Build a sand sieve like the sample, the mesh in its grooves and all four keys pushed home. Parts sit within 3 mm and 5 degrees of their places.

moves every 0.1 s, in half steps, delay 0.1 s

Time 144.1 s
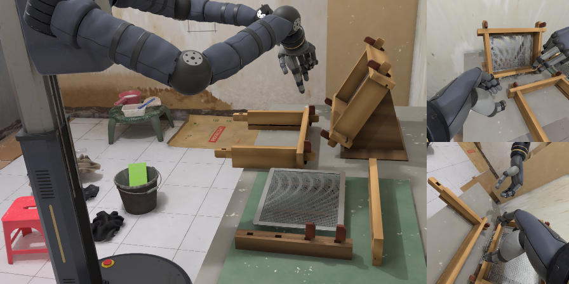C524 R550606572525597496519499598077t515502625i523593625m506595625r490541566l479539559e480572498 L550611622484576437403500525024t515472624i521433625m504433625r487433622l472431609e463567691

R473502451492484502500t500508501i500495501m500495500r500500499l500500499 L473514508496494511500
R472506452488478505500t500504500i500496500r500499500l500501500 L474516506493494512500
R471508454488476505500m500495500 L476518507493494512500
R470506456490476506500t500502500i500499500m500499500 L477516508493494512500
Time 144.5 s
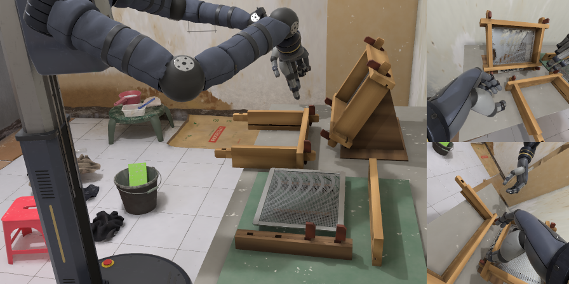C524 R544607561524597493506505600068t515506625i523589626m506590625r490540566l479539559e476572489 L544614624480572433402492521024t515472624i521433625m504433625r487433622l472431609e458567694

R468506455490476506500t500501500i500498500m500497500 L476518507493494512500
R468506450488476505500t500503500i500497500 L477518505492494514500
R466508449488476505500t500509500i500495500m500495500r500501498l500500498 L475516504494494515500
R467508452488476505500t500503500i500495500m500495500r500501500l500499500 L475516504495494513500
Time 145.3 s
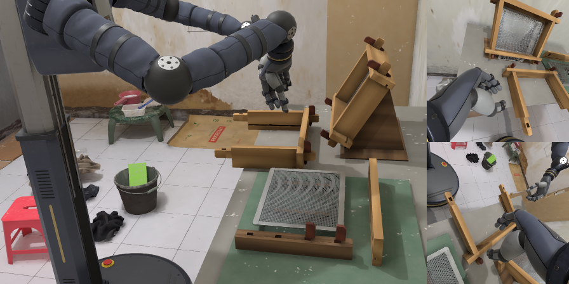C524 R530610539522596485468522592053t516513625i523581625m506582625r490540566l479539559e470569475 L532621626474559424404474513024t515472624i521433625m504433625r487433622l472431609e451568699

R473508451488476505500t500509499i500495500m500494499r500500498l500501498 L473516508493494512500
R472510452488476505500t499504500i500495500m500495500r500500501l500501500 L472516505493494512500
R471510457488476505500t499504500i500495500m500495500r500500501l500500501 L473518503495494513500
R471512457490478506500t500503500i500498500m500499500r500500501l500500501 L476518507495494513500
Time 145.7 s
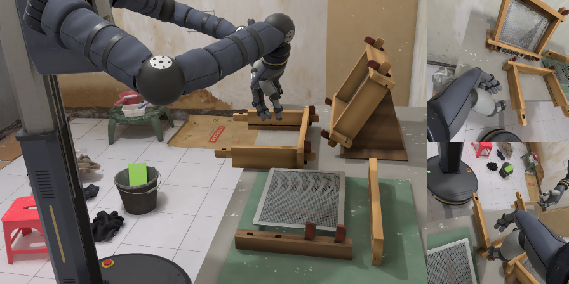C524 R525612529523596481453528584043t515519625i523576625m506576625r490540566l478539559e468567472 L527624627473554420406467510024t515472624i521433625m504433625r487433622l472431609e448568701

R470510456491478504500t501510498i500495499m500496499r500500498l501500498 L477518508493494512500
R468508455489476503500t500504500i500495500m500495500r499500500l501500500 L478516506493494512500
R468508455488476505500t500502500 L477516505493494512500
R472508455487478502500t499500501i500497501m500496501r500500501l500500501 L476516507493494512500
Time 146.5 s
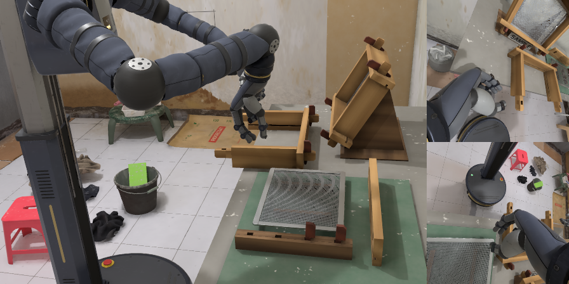C524 R514616512533591475430541559022t516530623i523566625m506568625r490540565l479539558e460565462 L516631629472541413413451505024t515472624i521433625m504433625r487433622l472431609e441569703

R486518476492482482500t499500500i500499500r500500501l500500501 L474516506493492512500
R486518476491482484500t500499501i500500501m500499501r500500501 L473518503493494512500
R487518474493482484500t500503500i500498500m500499500 L477522496494496510500
R488518475494482483500t500500501i500499500m500498500 L478526490495494509500
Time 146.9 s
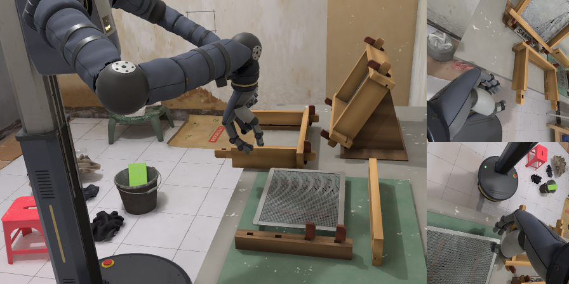C524 R512620506549584476429555545022t515529624i523566626m506566625r490540566l479539559e451565455 L510636630473533409418443504024t515472624i521433625m504433625r487433622l472431609e437570704

R487518474492482482500t500503499i500497499m500498499r500500499 L477528483496494507500
R486516472491482484500t500499500i501500500m501500500r500501500 L478528481496494507500
R486516472493480484500t500503500i500498500m500499500r500500499 L478530481496496507500
R487518474494480483500t500500501i500500501m500499501r500500501 L480530482495496504500
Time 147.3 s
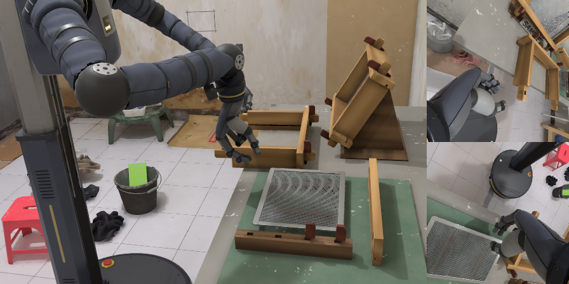C524 R510623501561576479431565533019t515530624i524564625m506565625r490540566l479539559e445564451 L506641626475529407421439502024t515472624i521433625m504433625r487433622l472431609e436573703

R488520475494482483500t500504499i500498499m500498499r500500499 L478530481495494504500e497512494
R487520474494482483500t499500500i500499500m500498500r500500501 L477530480496494507500
R485518473492482482500t500499500 L477530480496494507500
R483518472491482484500t500499501i500499501m500498501 L478532481496494507500
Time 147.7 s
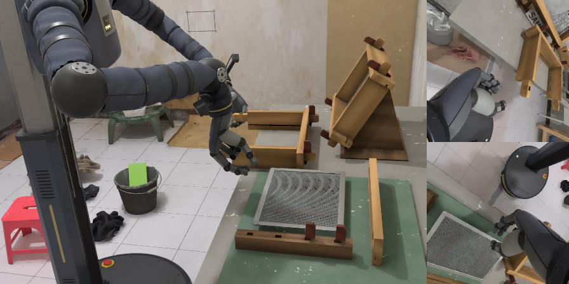C524 R508627495573566485437575520015t515532624i524562625m506563625r490540566l479539559e437562447 L501647622477525406424435501024t515472624i521433625m504433625r487433622l472431609e436576702

R485518473493482484500t500504499i500499499m500499499r500500499 L480530482497494505500
R485518473494482483500t500501500i500499500m500498500r500500499 L478530481495494504500
R488518473492482482500t500503499i500497499m500498499 L477530480494494506500
R491520475493482484500t501507498i499495499m500496499r500500498l500500498 L476530482496494507500
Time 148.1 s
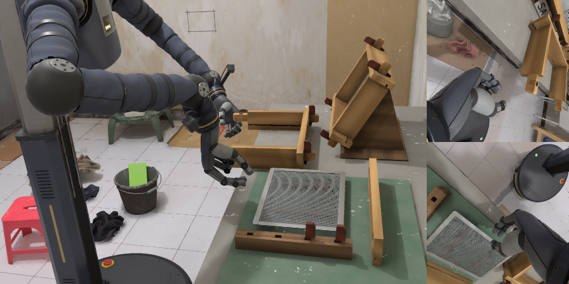C524 R505631490583555492445583508013t515534624i524561625m506561625r490540566l479539559e428559443 L497654618481520404426432500024t515472624i521433625m504433625r487433622l472431609e433581700

R506534485496488491500t500501500i500499500m500499500r500500501l501500500 L478530481497494505500e481530485
R522546494t500504499i500499500m500499500r500500499l500500499 L481530485497496505500
R520534502t499495502i501503501m500502501r500500501l500500501 L489518491
Rl500500501 L497506496499498502500
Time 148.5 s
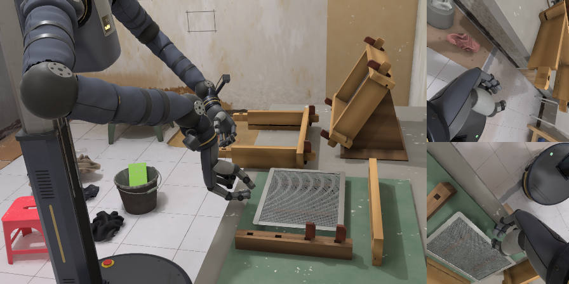C524 R507638487587550497450587502006t515538623i523558625m506559624r490540565l479539558e426560443 L493660614484517403429429500024t515472624i521433625m504433625r487433622l472431609e430587696

hold
hold
R498500499
hold
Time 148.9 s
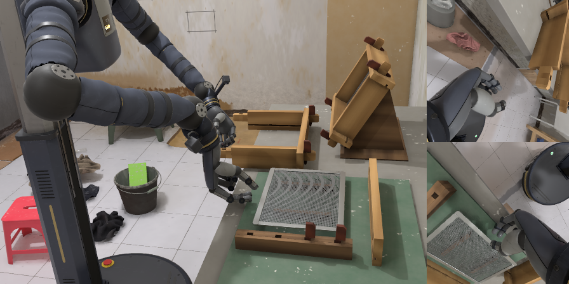C524 R507639488586550497450587502013t515533625i524561625m506560625r490540566l479539559e427561443 L493660614484517403430429499024t515472624i521433625m504433625r487433622l472431609e430587696

R503504499
R507508499
R511510497
R514508496
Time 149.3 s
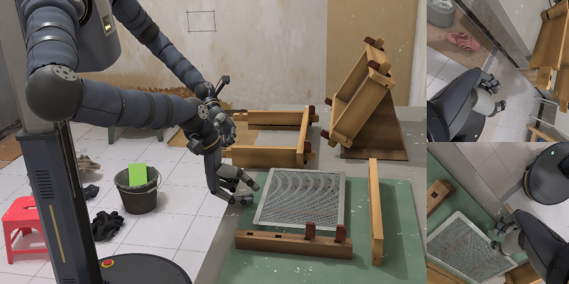C524 R508640487586550497450587502013t515533625i524561625m506560625r490540566l479539559e427561443 L493660614484517403430429499024t515472624i521433625m504433625r487433622l472431609e430587696

R516506495
R518504496
R521502495m500504502
R521502495 L500500500
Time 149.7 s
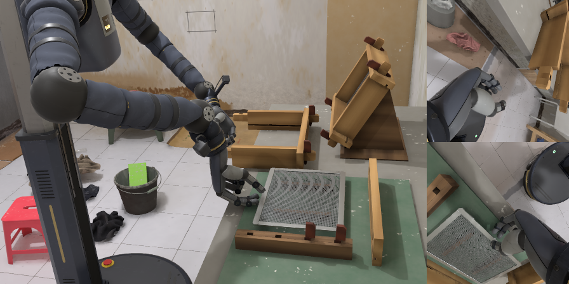C524 R512641487586550497450586502011t515533625i524561625m506558624r490540566l479539559e429563444 L493660614484517403429429499024t515472624i521433625m504433625r487433622l472431609e430587696

R519502495m501505502
R518502496m501505502
R518504496m501506502
R519504495m500506501
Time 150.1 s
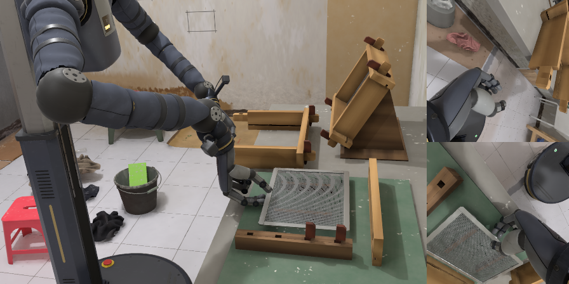C524 R516640486586550497450586502012t515533625i524561625m506559625r490540566l479539559e431564445 L492660614484517403429429499024t515472624i521433625m504433625r487433622l472431609e430587696

R516504495
hold
hold
hold
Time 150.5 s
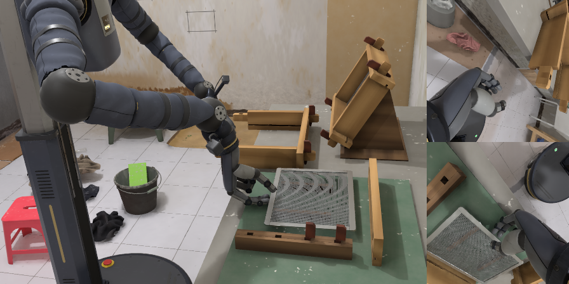C524 R517640486586551497449586502013t515533625i524561625m506560625r490540566l479539559e432564446 L492660614484517403429429499024t515472624i521433625m504433625r487433622l472431609e430587696

hold
R500504500500500500500m500506502
R497500501500500504500t500499500i500501500m500507502
R495496504499500506500
R493494505499500506500t500498500m501507501
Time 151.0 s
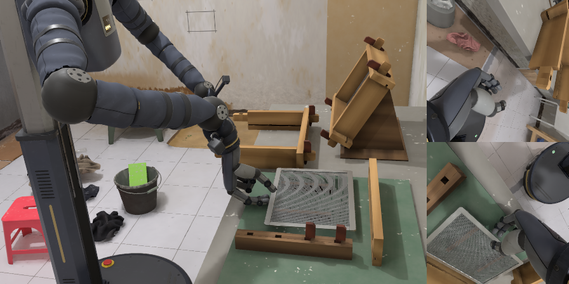C524 R517640486584554497446584502015t515532625i524562625m506563626r490540566l479539559e433564446 L493660614484517403430429499024t515472624i521433625m504433625r487433622l472431609e430587696

R494494503501500507500
R497496501501500507500i500501500m500505500
R500498500501500507500m500502500
R502498501501502507500t501499500i500502500m499500500
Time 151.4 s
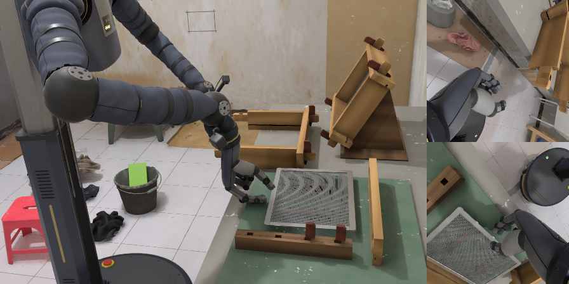C524 R516639487581558497442581502019t514531625i524563625m507568626r490540566l479539559e434563446 L493660614484517403430429499024t515472624i521433625m504433625r487433622l472431609e430587696

R502498501501502507500m500499500
R503500502501500507500m500498500
R504504500t500499500m500497499
R505506498500500504500
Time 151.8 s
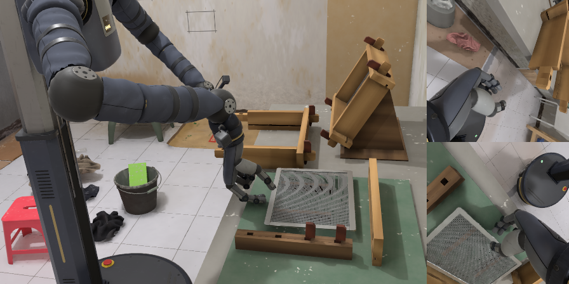C524 R516639487578562497438579502020t515530625i524564625m506566626r490540566l479539559e435563447 L493660614484517403430429499024t515472624i521433625m504433625r487433622l472431609e430587696

R503504499
hold
hold
R503502499
R505504498
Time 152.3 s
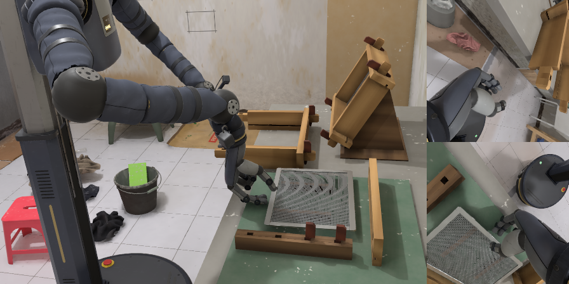C524 R517640487577563497437578502020t515529625i524564625m506564625r490540566l479539559e437564447 L493660614484517403430429499024t515472624i521433625m504433625r487433622l472431609e430587696

R508504498
R508502498
R508502498m500502501
R508502498
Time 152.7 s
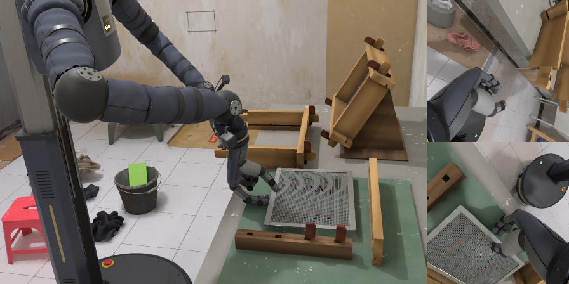C524 R518640486577563497437577502019t515529625i524564625m506563625r490540566l479539559e437564448 L493660614484517403430429499024t515472624i521433625m504433625r487433622l472431609e430587696

R508502498
R508502498m500503501
hold
R504502497
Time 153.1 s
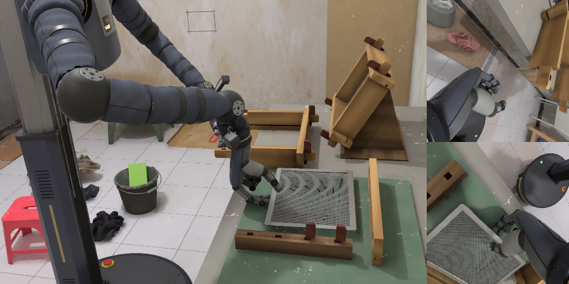C524 R520640486577563497437577502019t515529625i524564625m506563625r490540566l479539559e438565448 L492660614484517403430429499024t515472624i521433625m504433625r487433622l472431609e430587696

Rm500504502
R503502499
R503502499
R506502497i499500500m501503501
R509502496
R509502496i499499500
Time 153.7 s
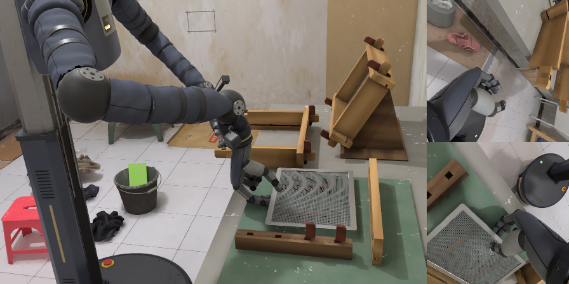C524 R520640486577563497437577502020t515529625i524565626m506564626r490540566l479539559e438565448 L492660614484517403429429499024t515472624i521433625m504433625r487433622l472431609e430587696

R508502498i500499500
R508502498m500503500
R508502498
hold
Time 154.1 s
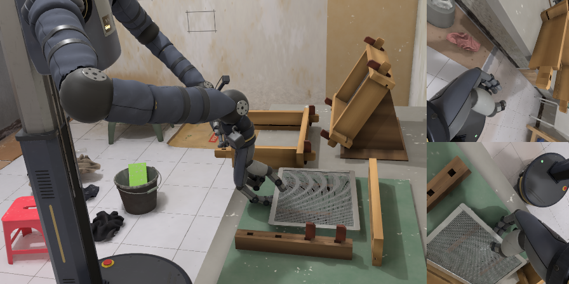C524 R522640485577563497437577502020t515529625i523564626m507564626r490540566l479539559e439565449 L492660614484517403430429499024t515472624i521433625m504433625r487433622l472431609e430587696

hold
hold
R500502500500500496500
R500502500500500491500
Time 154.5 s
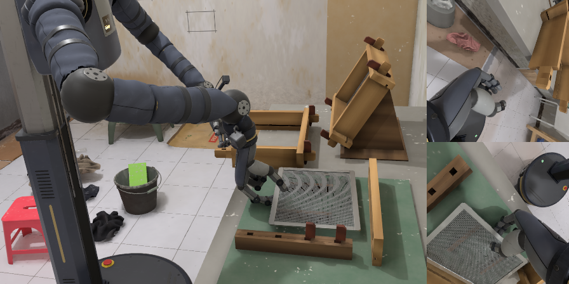C524 R523640485578563497437578502020t515529625i523564626m507565625r490540566l479539559e440565449 L493660614484517403430429499024t515472624i521433625m504433625r487433622l472431609e430587696

R500500500500500488500m499502501
R498500499500500488500
R498502499500500488500
R497502501499500490500
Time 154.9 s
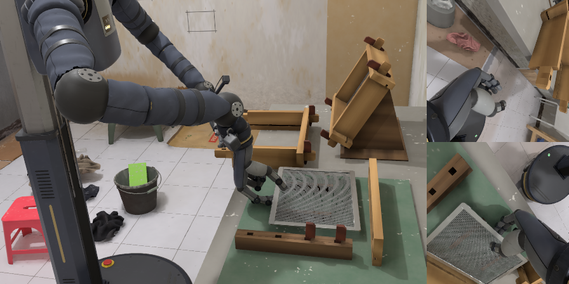C524 R522639485582557497443582502020t515529625i523564626m506565626r490540566l479539559e437565448 L493660614484517403430429499024t515472624i521433625m504433625r487433622l472431609e430587696

R496502503499500490500m500501500
R497502501500500488500
R498500499500500488500
R501500498499500490500m501502501
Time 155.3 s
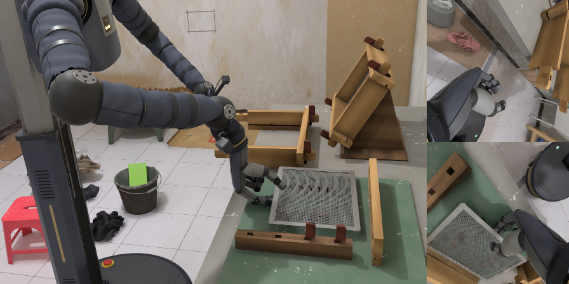C524 R522639485587549496451587502020t515529625i523564626m506564625r490540566l479539559e434565447 L493660614484517403430429499024t515472624i521433625m504433625r487433622l472431609e430587696

R513500498499500493500
R521500495498500495500
R518500496
R508500498501500498500m500501500
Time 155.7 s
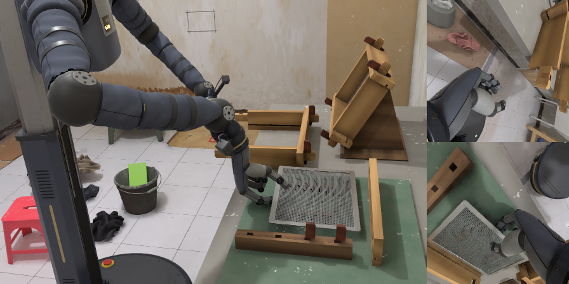C524 R525639485589546496454589501020t515529625i523564626m507565626r490540566l479539559e435565447 L493660614484517403430429499024t515472624i521433625m504433625r487433622l472431609e430587696

hold
hold
R498500499498500492500t500501500m500499500
R496500500499500486500t500502500i500499500
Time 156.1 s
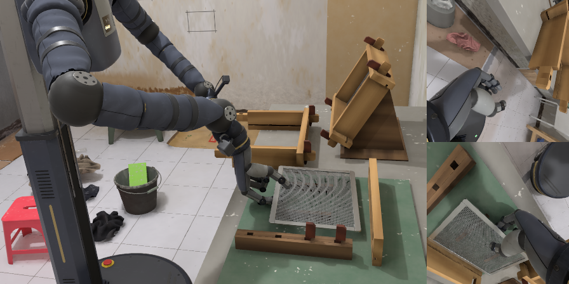C524 R525639485590544496456590502020t515529625i523564626m507565626r490540566l479539559e434566447 L493660614484517403430429499024t515472624i521433625m504433625r487433622l472431609e430587696

R496502500498500483500m500498500
R497502498499500481500
R497502498499500481500t500501500i500498500m500499500
R498502499499500481500t500501500i500499500m500499500e484502496
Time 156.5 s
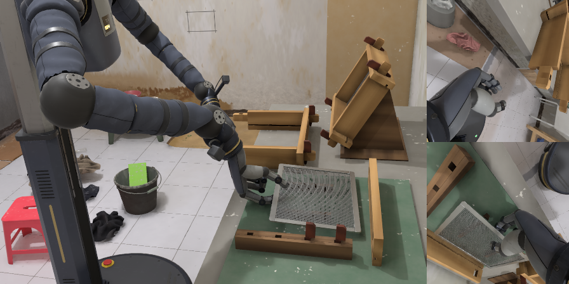C524 R524638485594534496466594501016t515531625i523563626m506561625r490540566l479539559e431566446 L492660614484517403429429499024t515472624i521433625m504433625r487433622l472431609e430587696

R498502499499500481500i500498500
R498502499499500481500t500502500m500499500
R498502499499500481500i500498500m500501500
R500502500499500481500m500501500
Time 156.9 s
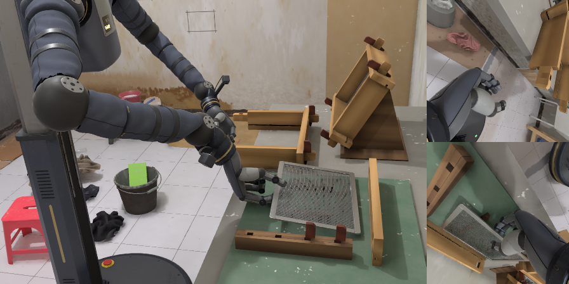C524 R523637485598522496478598501012t515533625i523561626m506558625r490540566l479539559e428567446 L492660614484517403429429499024t515472624i521433625m504433625r487433622l472431609e430587696

R498502499499500481500t500501500i500498500
R498502499498500483500i500499500
R498504499500500488500
Rm500503501
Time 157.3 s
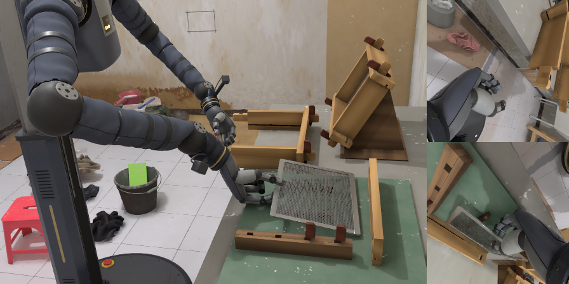C524 R523636485599510496490599500009t516534625i523559626m506557625r490540566l479539559e425569446 L492660614484517403429429499024t515472624i521433625m504433625r487433622l472431609e430587696

R503504499499500497500m500504501
hold
Rt499505500i500495500m500498501
Rt499506500i500494500m500496501
Rt500506499i500494499m500495500
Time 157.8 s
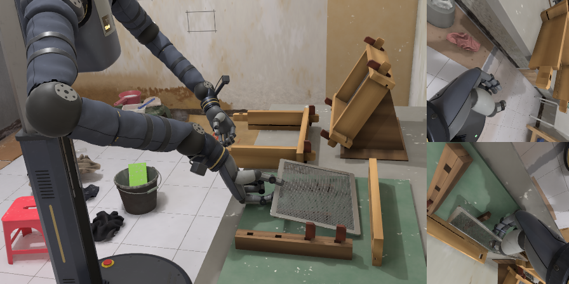C524 R523637485599509496491600500006t515536625i524557626m506557626r490540566l479539559e425570446 L492660614484517403429429499024t515472624i521433625m504433625r487433622l472431609e430587696

Rt500505499i500496499
Rt501511496i499494498m500496497r500500499l500500499
Rt502521491i498490496m499491495r500500497l500500497
Rt504528487i496486494m499488493l501500497
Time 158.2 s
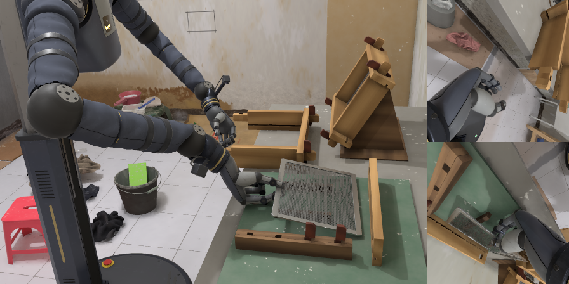C524 R523637485600509496491600500000t515539625i524554626m506554625r490540566l479539559e425570446 L493660614484517403430429499024t515472624i521433625m504433625r487433622l472431609e430587696

Rr500500497
Rm499487493r500500497l501501498
Rl501501498
Ri498486494r500500497l500500498
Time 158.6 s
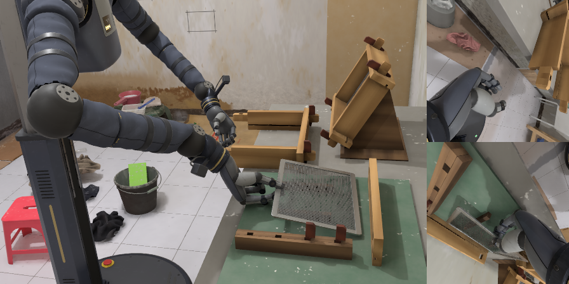C524 R523637485600509496491600500000t515541624i522554625m506553625r490540561l479540555e425570446 L493660614484517403430429499024t515472624i521433625m504433625r487433622l472431609e430587696

Rr500500497l500500498 L500500500
R497494501498500495500
R495490502498500492500t503526488r500501498l500501498
R492490502497500489500
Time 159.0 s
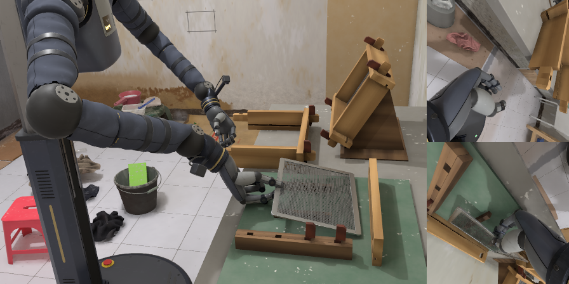C524 R523636485600506496494600499000t515540624i522554625m506553625r490540558l479540553e424570446 L493660614484517403430429499024t515472624i521433625m504433625r487433622l472431609e430587696

R494490503497500489500
R496490503497502489500m499488494r499501499l500501499
R496490503497502489500
R496492503496500486500
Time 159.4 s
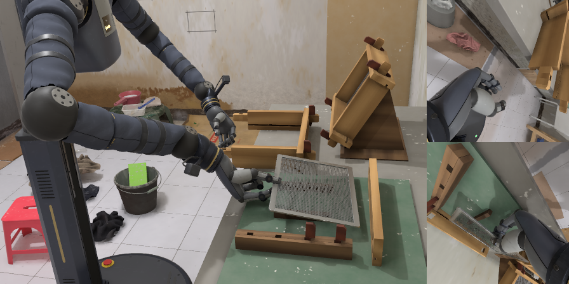C524 R522634485600499495501600497000t515540624i522554625m507553625r490541557l478541552e422571446 L493660614484517403430429499024t515472624i521433625m504433625r487433622l472431609e430587696

R495492504496500486500r500501499
R494490503497500489500
R494490503499500490500
hold
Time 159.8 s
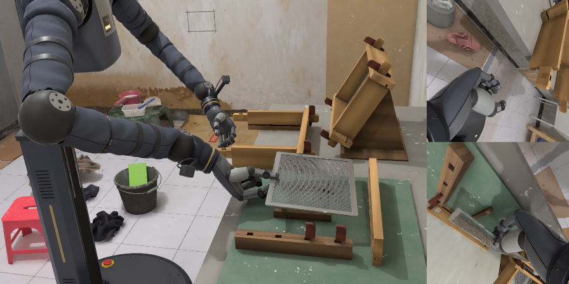C524 R520631486599490495510599495000t515540624i522553625m507553625r490542556l478542551e421573447 L493660614484517403430429499024t515472624i521433625m504433625r487433622l472431609e430587696

R499498502499500497500
hold
hold
R480488512499502497500
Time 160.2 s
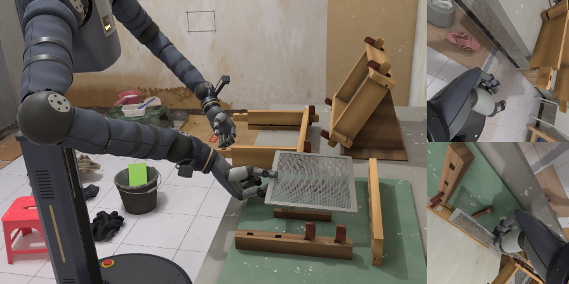C524 R520631486599488495511599495000t515540624i522553625m507553625r490542556l478542551e420573447 L493660614484517403430429499024t515472624i521433625m504433625r487433622l472431609e430587696

R457476524498502495500
R448470528499500493500
R449470526499500493500
R452476528499502493500
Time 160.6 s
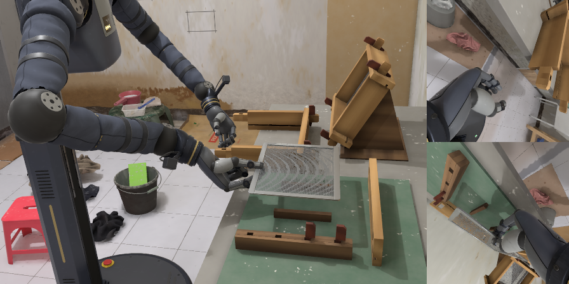C524 R510625491599484495515599494000t515540624i522553625m507553625r490542556l478542551e416571445 L493660614484517403430429499024t515472624i521433625m504433625r487433622l472431609e430587696

R458480531499502493500
R462486543
R466492552
R467496555
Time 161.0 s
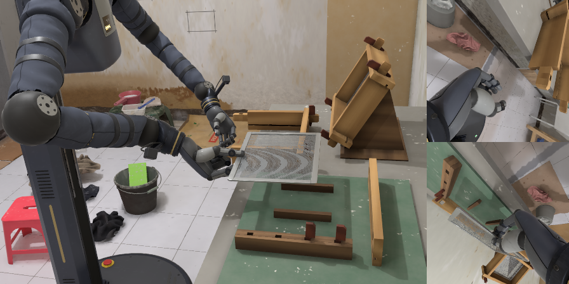C524 R502622499598482494518598494000t515540624i522553625m507553625r490542556l478542551e414572446 L493660614484517403430429499024t515472624i521433625m504433625r487433622l472431609e430587696

R466496554
R466496552e503534520
R467496551
R469494552
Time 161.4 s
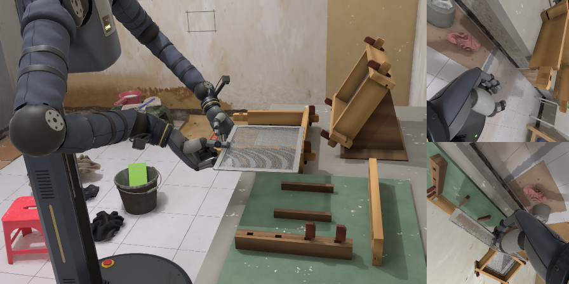C524 R494621511598482494518598494000t515540624i522553625m507553625r490542556l478542551e414581450 L493660614484517403430429499024t515472624i521433625m504433625r487433622l472431609e430587696

R466496552
R468496553
R468498553
R467498555498502499500
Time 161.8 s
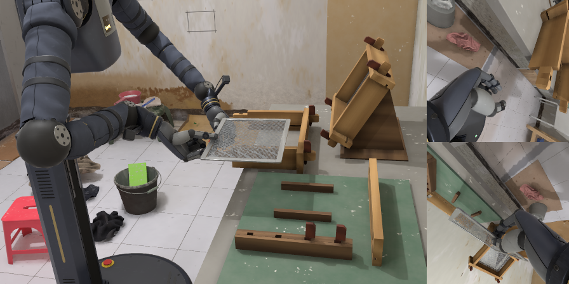C524 R488620521598482494518598494000t515540624i522553625m507553625r490542556l478542551e413588455 L493660614484517403430429499024t515472624i521433625m504433625r487433622l472431609e430587696

R464498558
R464496558
R464496558
R465496556
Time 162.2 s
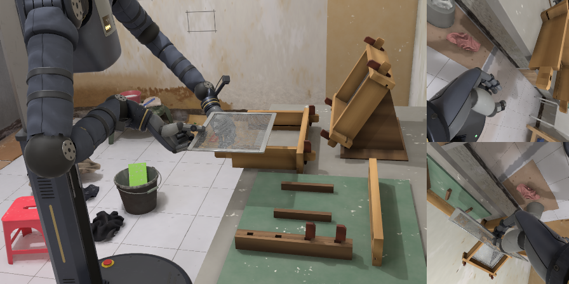C524 R480620533598482493518598493000t515540624i522553625m507553625r490542556l478542551e411598465 L493660614484517403430429499024t515472624i521433625m504433625r487433622l472431609e430587696

R466498554
R466502552e492534548
R467502551e492530548
R466500552i499487494m498487493r500501499e488528551
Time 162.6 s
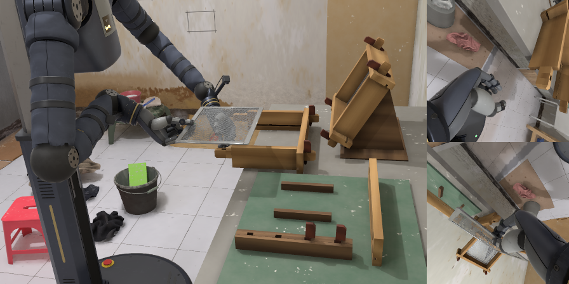C524 R471620546598482493518598493000t515540624i522553625m507553625r490542556l478542551e407608478 L493660614484517403430429499024t515472624i521433625m504433625r487433622l472431609e430587696

R466502554
R466502554t502527487i498489495m496486492
R464504553i497492497
R464506553
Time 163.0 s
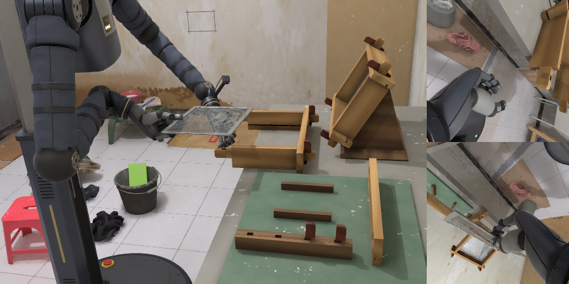C524 R464620556598481493518598493000t515540624i524552625m509553625r490543556l478542551e404612486 L493660614484517403430429499024t515472624i521433625m504433625r487433622l472431609e430587696

R465506551
R465506551i498490496
R465506551
R465506551
